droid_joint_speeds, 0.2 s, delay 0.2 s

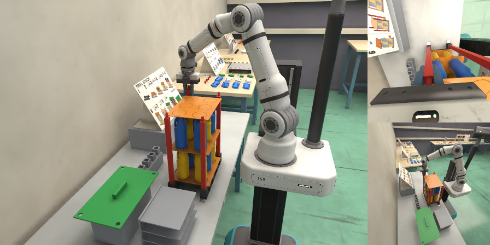R joints 119 20 102 0 58 -119, -187 -445 377, 0 0 -100, 0 100 0, 19. Torso joints 553. Base. Camera 1071 -20 868, -85 -31 -43, -32 95 -5

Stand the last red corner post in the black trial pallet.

[0.00, 0.01, 0.00, 0.00, 0.00, 0.00, 1.00, 0.000, 0.000, 0.000, 0.00]
